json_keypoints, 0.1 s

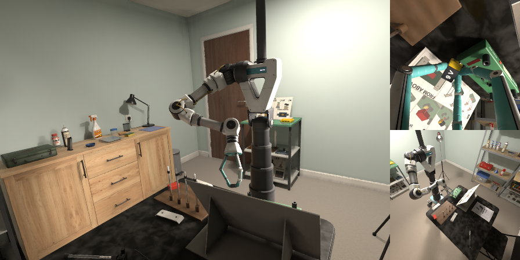R 406 32 832, 42 25 -87, -46 89 3, 17, tips 0 -23 199, 4 10 196, -5 10 196. Camera 1170 476 1307, -74 -64 -22, -64 76 -8
{"arm": {"points": [355.5, 2.1, 936.8, 414.3, 15.9, 831.4, 397.2, 48.8, 832.7], "thumb": [0.0, -22.7, 198.8], "index": [3.8, 10.3, 195.7], "middle": [-4.6, 10.2, 195.7]}}

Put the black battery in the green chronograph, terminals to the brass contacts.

{"arm": {"points": [351.7, 23.3, 936.7, 409.3, 42.1, 831.7, 387.5, 68.5, 830.1], "thumb": [0.0, 6.7, 188.6], "index": [-15.5, -9.0, 184.7], "middle": [13.9, -7.9, 184.6]}}
